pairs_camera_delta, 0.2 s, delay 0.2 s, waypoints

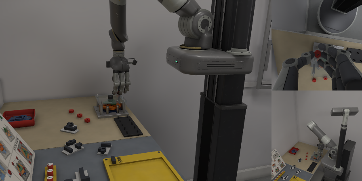R -89 -5 1349, -2 96 28, 39 26 -88, 19, tips 0 -19 175, 30 12 176, 0 23 179, -30 14 176. Base. Camera 467, 2 -96 -28

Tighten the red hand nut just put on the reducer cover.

position x=+0 y=+1 z=-1 rotation rx=+0.2 ry=-13.3 rz=-3.8 grip=+7 thumb thumb_x=+0 thumb_y=-4 thumb_z=+0 index index_x=+0 index_y=+4 index_z=+0 middle middle_x=+0 middle_y=+4 middle_z=+0 ring ring_x=+0 ring_y=+4 ring_z=+0 | base forward=+0 left=+0 turn_left=+0.0
